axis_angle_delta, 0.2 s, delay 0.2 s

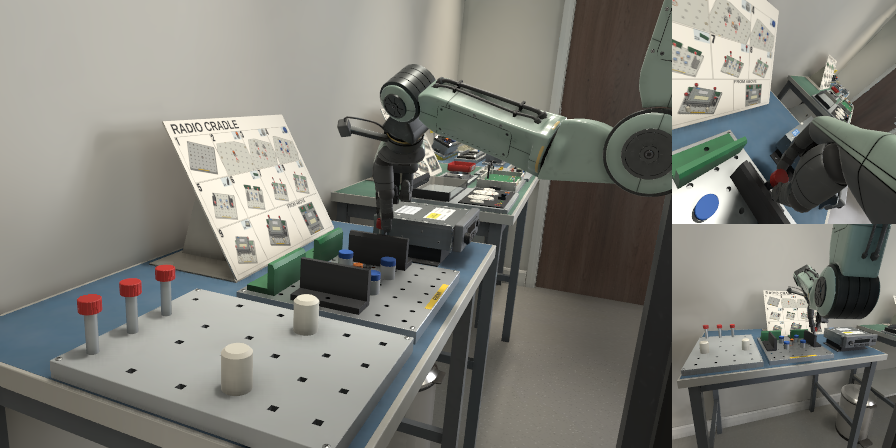R 213 -454 923, -1 -1 -100, -50 -87 1, 8, tips 16 37 150, 24 74 150, 8 54 84, -13 50 74. Base. Camera 737 384 1157, -44 -87 -24, -90 44 5

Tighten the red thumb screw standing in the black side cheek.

position: 0.1 0.0 0.0; rotation: 0.81 0.24 -0.54 0.1; gripper: 1.4; thumb: 0.4 -0.4 -0.1; index: -0.3 0.6 0.0; middle: 0.0 0.0 0.0; ring: 0.0 0.0 -0.1
base: 0.0 0.0 0.0
